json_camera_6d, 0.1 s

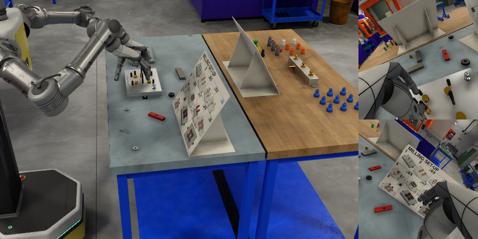R -191 -174 1701, -1 84 54, 99 -8 14, 104, tips 9 -10 133, 25 112 135, 7 113 135, -11 113 131. L -197 -274 2167, 8 91 40, -94 21 -27, 12, tips 17 -32 122, 18 -71 124, 7 -48 71, -11 -46 63. Base. Camera 1035, 0 -84 -54
{"right": {"position": [-0.191, -0.174, 1.701], "rotation": [-0.166, -0.535, 0.828, 0.986, -0.084, 0.143], "gripper": 0.104, "thumb": [0.009, -0.010, 0.133], "index": [0.025, 0.112, 0.135], "middle": [0.007, 0.113, 0.135], "ring": [-0.011, 0.113, 0.131]}, "left": {"position": [-0.197, -0.274, 2.167], "rotation": [0.330, 0.356, -0.874, -0.940, 0.207, -0.271], "gripper": 0.012, "thumb": [0.017, -0.032, 0.122], "index": [0.018, -0.071, 0.124], "middle": [0.007, -0.048, 0.071], "ring": [-0.011, -0.046, 0.063]}, "base": [0.000, 0.000, 0.000]}

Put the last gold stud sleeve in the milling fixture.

{"right": {"position": [-0.191, -0.174, 1.701], "rotation": [-0.166, -0.535, 0.828, 0.986, -0.084, 0.143], "gripper": 0.104, "thumb": [0.009, -0.010, 0.133], "index": [0.025, 0.112, 0.135], "middle": [0.007, 0.113, 0.135], "ring": [-0.011, 0.113, 0.131]}, "left": {"position": [-0.196, -0.311, 2.143], "rotation": [0.330, 0.358, -0.873, -0.941, 0.203, -0.272], "gripper": 0.013, "thumb": [0.016, -0.031, 0.122], "index": [0.017, -0.072, 0.124], "middle": [0.007, -0.048, 0.077], "ring": [-0.011, -0.045, 0.069]}, "base": [0.000, 0.000, 0.000]}
